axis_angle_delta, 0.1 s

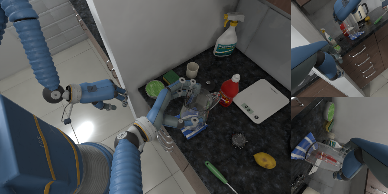R 765 -259 197, 87 -44 -21, 45 89 0, 92, tips 27 22 198, 37 141 200, 7 138 200, -21 139 194. L 513 21 33, 27 -5 -96, -94 17 -28, 34, tips 26 -45 198, 42 -105 200, 11 -104 199, -19 -64 106. Camera 488 -458 865, 17 46 -87, 85 -52 -10

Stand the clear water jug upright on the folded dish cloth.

right position: 0.0 0.0 -0.3; rotation: 0.05 -1.00 0.06 0.2; gripper: 7.7; thumb: -0.1 3.3 -0.5; index: 0.0 -1.9 0.0; middle: 0.0 -1.0 -0.1; ring: 0.0 -0.5 0.0
left position: 0.0 0.0 0.0; thumb: 0.0 0.1 0.0; ring: 0.0 -0.1 0.0
